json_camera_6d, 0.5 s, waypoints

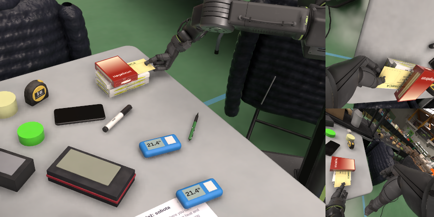R 9 -397 1338, -6 78 62, -98 -15 10, 81, tips 13 -10 103, 18 89 104, 3 89 105, -11 90 102, -24 88 86. L -53 -155 1431, -98 17 -9, -8 -77 -64, 0, tips 13 -36 104, 20 -44 105, 5 -44 105, -8 -34 53, -18 -33 48. Camera 817, 6 -78 -62
{"right": {"position": [0.009, -0.397, 1.338], "rotation": [-0.174, 0.602, -0.779, -0.983, -0.151, 0.103], "gripper": 0.081, "thumb": [0.013, -0.010, 0.103], "index": [0.018, 0.089, 0.104], "middle": [0.003, 0.089, 0.105], "ring": [-0.011, 0.090, 0.102], "little": [-0.024, 0.088, 0.086]}, "left": {"position": [-0.053, -0.155, 1.431], "rotation": [0.178, 0.620, -0.764, -0.075, -0.766, -0.638], "gripper": 0.000, "thumb": [0.013, -0.036, 0.104], "index": [0.020, -0.044, 0.105], "middle": [0.005, -0.044, 0.105], "ring": [-0.008, -0.034, 0.053], "little": [-0.018, -0.033, 0.048]}}

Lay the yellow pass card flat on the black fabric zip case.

{"right": {"position": [0.009, -0.397, 1.338], "rotation": [-0.174, 0.602, -0.779, -0.983, -0.151, 0.103], "gripper": 0.081, "thumb": [0.013, -0.010, 0.103], "index": [0.018, 0.089, 0.104], "middle": [0.003, 0.089, 0.105], "ring": [-0.011, 0.090, 0.102], "little": [-0.024, 0.088, 0.086]}, "left": {"position": [-0.053, -0.174, 1.414], "rotation": [0.182, 0.685, -0.705, -0.179, -0.682, -0.709], "gripper": 0.000, "thumb": [0.014, -0.049, 0.098], "index": [0.019, -0.038, 0.103], "middle": [0.004, -0.038, 0.102], "ring": [-0.008, -0.034, 0.049], "little": [-0.018, -0.034, 0.044]}}
